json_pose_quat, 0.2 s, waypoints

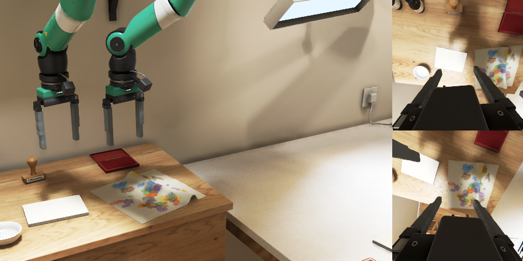R 330 64 1043, 0 0 -100, 0 -100 0, 80. L 420 200 1043, 0 0 -100, 0 -100 0, 80. Base. Camera -707 773 1518, 69 -64 -34, -68 -74 1
{"right": {"position": [0.330, 0.064, 1.043], "rotation": [0.000, -1.000, 0.000, 0.000], "gripper": 0.080}, "left": {"position": [0.420, 0.200, 1.043], "rotation": [0.000, -1.000, 0.000, 0.000], "gripper": 0.080}, "base": [0.000, 0.000, 0.000]}

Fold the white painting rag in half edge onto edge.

{"right": {"position": [0.333, 0.060, 1.041], "rotation": [0.010, -1.000, -0.011, 0.000], "gripper": 0.040}, "left": {"position": [0.422, 0.197, 1.041], "rotation": [-0.008, -1.000, 0.011, -0.006], "gripper": 0.040}}
